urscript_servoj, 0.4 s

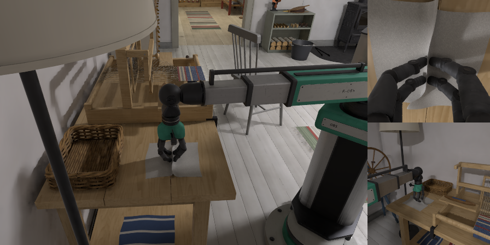R joints 40 118 118 0 -90 -2, 596 -465 734, 0 0 -100, 78 -62 0, 0, tips 18 -8 145, 18 8 143, -18 3 142, -18 -13 143. Torso joints 650. Camera 1138 65 1358, -64 -55 -54, -66 75 1
servoj([0.7057, 0.118, 0.118, -0.0012, -1.5688, -0.0325])
rq_move(255)
set_thumb([0.018, -0.008, 0.145])
set_index([0.018, 0.008, 0.143])
set_middle([-0.018, 0.003, 0.142])
set_ring([-0.018, -0.013, 0.143])
set_torso([0.650])

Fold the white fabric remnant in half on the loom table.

set_thumb([0.018, 0.001, 0.142])
set_index([0.018, -0.003, 0.139])
set_middle([-0.018, -0.002, 0.140])
set_ring([-0.018, -0.007, 0.141])
set_torso([0.666])
